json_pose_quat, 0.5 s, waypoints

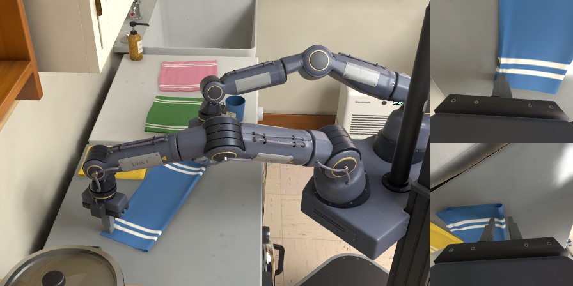R 416 356 34, -13 28 -95, -90 -43 0, 28. L 381 718 14, 0 1 -100, -90 -43 0, 0. Camera -645 1219 1117, 61 -52 -60, -66 -75 -1
{"right": {"position": [0.416, 0.356, 0.034], "rotation": [0.085, -0.834, 0.529, 0.132], "gripper": 0.028}, "left": {"position": [0.381, 0.718, 0.014], "rotation": [0.003, -0.845, 0.534, 0.001], "gripper": 0.000}}

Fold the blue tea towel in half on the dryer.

{"right": {"position": [0.416, 0.356, 0.020]}, "left": {"position": [0.380, 0.718, 0.012], "rotation": [0.002, -0.845, 0.534, 0.002]}}
